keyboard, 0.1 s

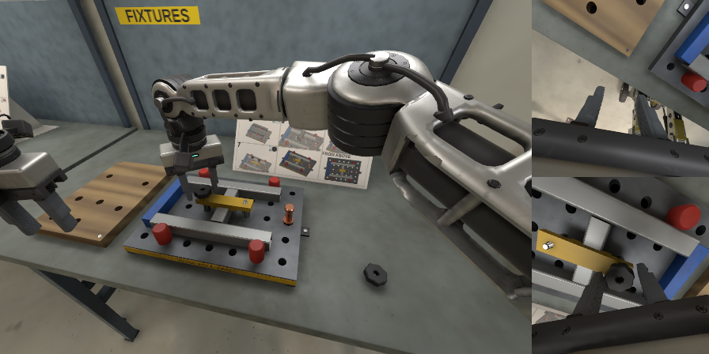R -146 303 347, 0 100 0, -91 0 -42, 47. L -354 261 214, 0 100 0, 99 0 12, 46. Base. Head -6 37. Camera 392, 0 61 80, 100 0 0

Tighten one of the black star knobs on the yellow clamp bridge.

R> q12
